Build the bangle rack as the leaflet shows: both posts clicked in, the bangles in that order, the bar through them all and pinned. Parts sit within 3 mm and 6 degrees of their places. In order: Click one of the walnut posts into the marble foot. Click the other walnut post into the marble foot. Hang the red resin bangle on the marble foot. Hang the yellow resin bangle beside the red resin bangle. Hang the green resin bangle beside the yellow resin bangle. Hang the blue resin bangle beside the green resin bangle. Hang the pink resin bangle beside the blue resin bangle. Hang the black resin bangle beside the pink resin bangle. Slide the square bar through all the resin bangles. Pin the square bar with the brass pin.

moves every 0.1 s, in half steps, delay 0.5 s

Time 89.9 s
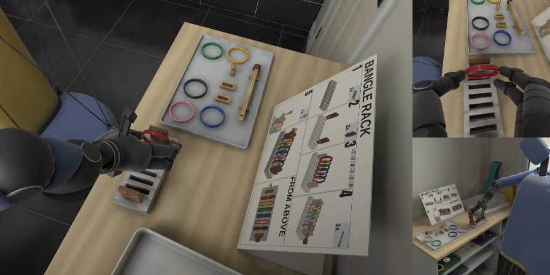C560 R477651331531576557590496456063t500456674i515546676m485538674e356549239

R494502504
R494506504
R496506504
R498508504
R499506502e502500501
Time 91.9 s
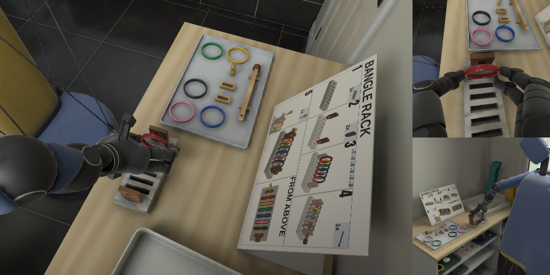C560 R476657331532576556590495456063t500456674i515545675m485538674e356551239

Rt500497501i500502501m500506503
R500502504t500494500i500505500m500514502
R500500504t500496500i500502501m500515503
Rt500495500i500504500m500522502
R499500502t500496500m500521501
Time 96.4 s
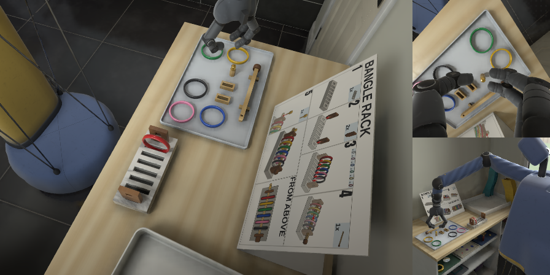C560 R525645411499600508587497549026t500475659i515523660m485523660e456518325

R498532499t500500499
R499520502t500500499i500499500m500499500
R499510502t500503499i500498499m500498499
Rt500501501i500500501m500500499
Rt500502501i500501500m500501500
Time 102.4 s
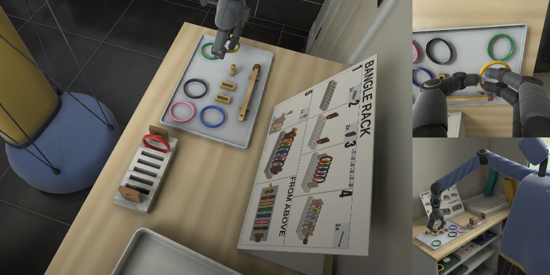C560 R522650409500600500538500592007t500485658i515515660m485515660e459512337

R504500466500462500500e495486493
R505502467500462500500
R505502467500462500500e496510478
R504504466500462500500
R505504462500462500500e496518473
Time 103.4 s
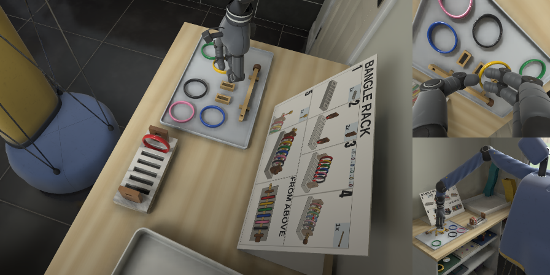C560 R525652390500600500469500595007t500485658i515515660m485515660e455506330

R502524483500482500500
R503524495498492499500
R501524503t500501500i500497499m500497499
R498524504
R499522502
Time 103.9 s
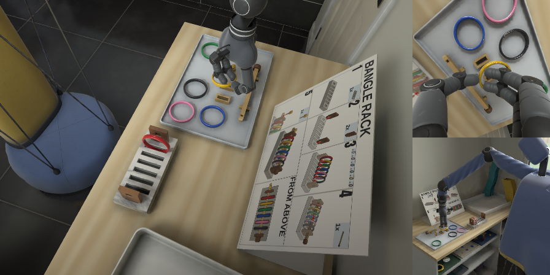C560 R526655380500600500439500579007t500485658i515515660m485515660e453508323

R499518502
R499514502e503526495
R499508502
hold
R499500502
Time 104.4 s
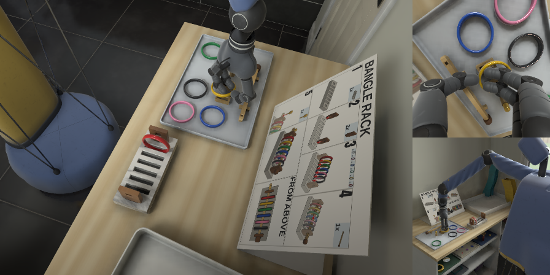C560 R527662379500600499434500576007t500485659i515514660m485514660e454514322

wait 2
Rt500501499i500499499m500499499
Rt500500501i500499500m500499500
R499500502500500500500t500498500i500502500m500502500
Rt500497500i500503500m500503500
Rt500496500i500504500m500504500
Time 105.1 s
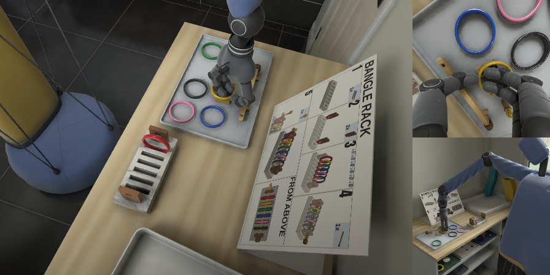C560 R527664378500600500435500576008t500484659i515514660m485514660e455518322

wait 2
Rt500498500
R498496504
R499494502
R499492502t500501500
R496490503
R496486503t500501500i500501500m500501500
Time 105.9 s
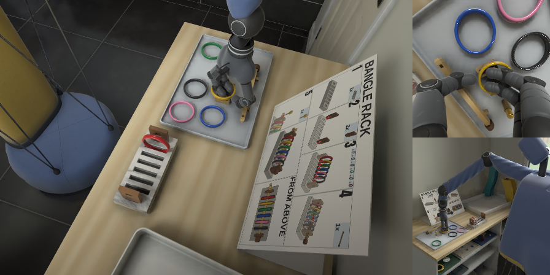C560 R527665378500600500435500576015t500480659i515518660m485518660e455518322

R498480504
R498474504504500496500t500493500i500507500m500508500
R496470504513500487500m500507500
R491470504520500479500t500493500i500507500m500507500
R487472507524500474500t500489501i500511500m500510500
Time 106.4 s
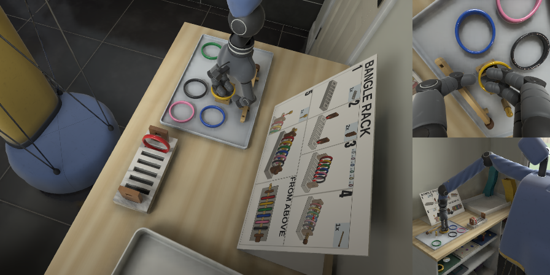C560 R527664379500600500435500576016t500479659i515518660m485518660e454518321

R487476509526500471500t500494500i500506500m500506500
R489482508528500471500t500491503i500512507m500512507
R489486508530502472500t500497500i500503500m500504500
R489492508531504473500t500495506i500510511m500510511
R489498508531506473500t500494508i500509511m500509511
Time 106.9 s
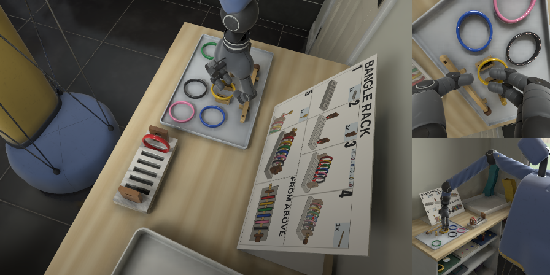C560 R526658379509599507435500576029t500473659i515525660m485525660e449515310

R489504508533508474500t500488515i500508512m500507512e432576417
R489506508532510476500t500493509i500503505m500503505
R490508506532510476500t500493507i500506504m500506504
R490514506531508478500t500500502i500504503m500504503
R491520504529508479500t500496501i500505502m500506502
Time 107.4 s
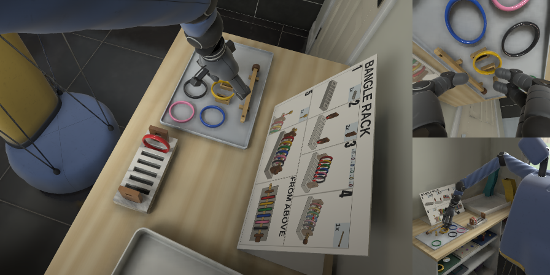C560 R525653381531591527435499576049t500464660i515535663m485535663e432523285

R496524504521506484500
R496522504t500496500i500502500
R497516505
R500508504
R498504504
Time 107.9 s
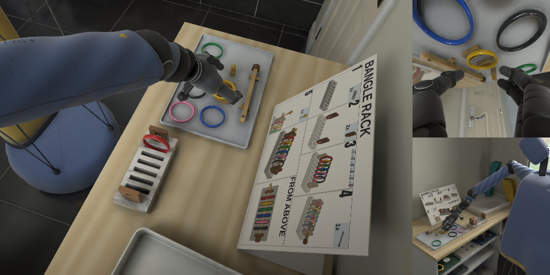C560 R523655384553570548441490580075t500451676i515549678m485549678e416542267

hold
hold
hold
hold
R501500503t500501500i500499500m500499500
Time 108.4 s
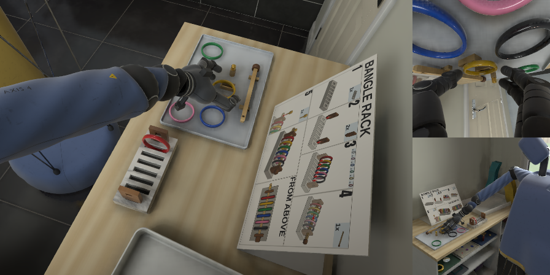C560 R522660384559562552442487580081t500448676i515551678m485551678e411553264

R502502501e504500502
R500502500i500499500m500499500
R500502500t500504500i500497500m500497500
R500502500t500501500i500498500m500498500
R499502502t500503500i500498500m500497500
R499500502t500499500m500499500
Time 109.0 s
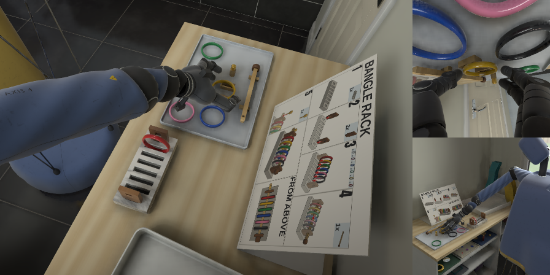C560 R522660384559561553442487580081t500448676i515551678m485551678e411554264

hold
Rt500499500
R499500502
hold
hold
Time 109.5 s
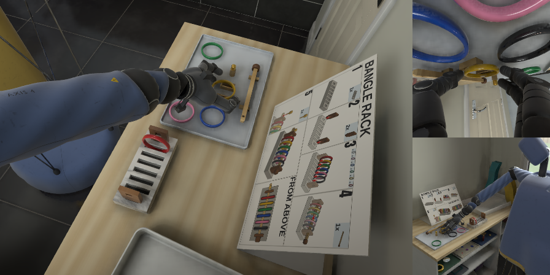C560 R523661384559561553442487580076t500451676i515549678m485548678e411554264

hold
Rt500505496i500495496m500495495
hold
Rt500505494i500495494m500495494
Rt500503501i500498501m500499502
Rt500505502i500496502m500498503
Rt500507502i500494502m500496502
Ri500493500
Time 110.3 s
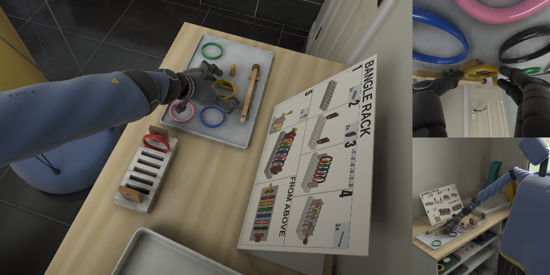C560 R523662384559561553442487580074t500451676i515547677m485547677e411554264

Rt500506499i500492499
hold
hold
R498494504
R498490504
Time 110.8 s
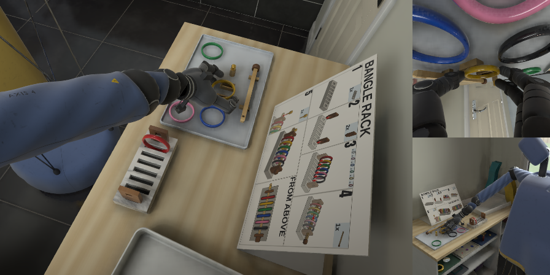C560 R523662384559561553442487580065t500456674i515545676m485541675e411554264

R499484502
R497478501
R496462498
R495446497e489466490
R492434494502502501500
R488434492503504504500
R481450484508512511500
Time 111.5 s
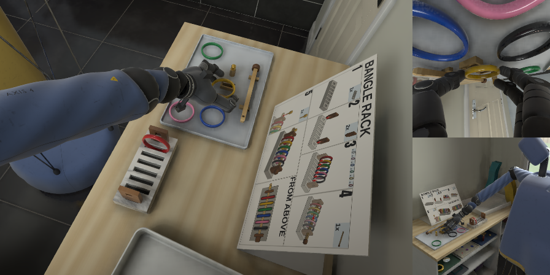C560 R522660384559561553442487580064t500456674i515545676m485539675e411553264

R478462478513520518500e472476479
R476476472516524521500
R478484473515524523500
R479490474517526524500
R479494476518526522500
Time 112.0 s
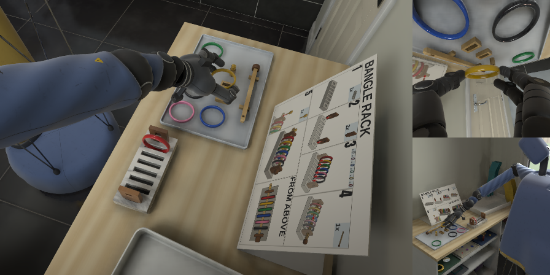C560 R521647382559561552444485581064t500456674i515545676m485539675e407545261

R479492476516524521500
R477490475515524523500e476492486
R476490477515526523500
R476492477516526521500
R476494477516526521500
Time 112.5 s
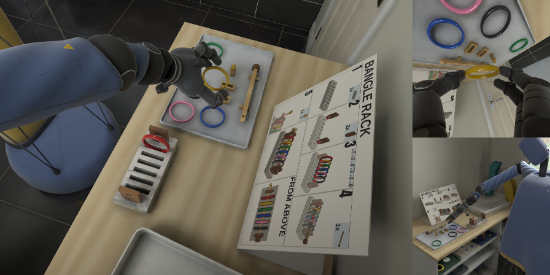C560 R515641374558565549467464587064t500456674i515545676m485539675e400541256

R479488476516524521500
R477490475515524523500
R477490475517526524500
R476490477518526522500
R477492475516524521500
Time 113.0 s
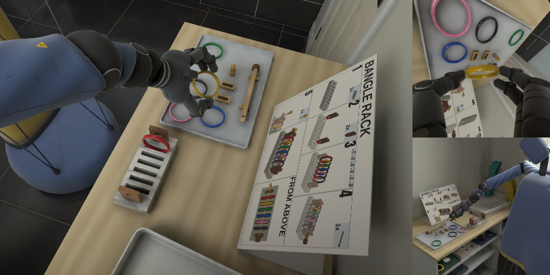C560 R509640367556569546497447585064t500456674i515545676m485539675e392541252

R477494475515524523500
R479492474515526523500
R479492474516526521500
R477490475516526521500
R477490475518524522500
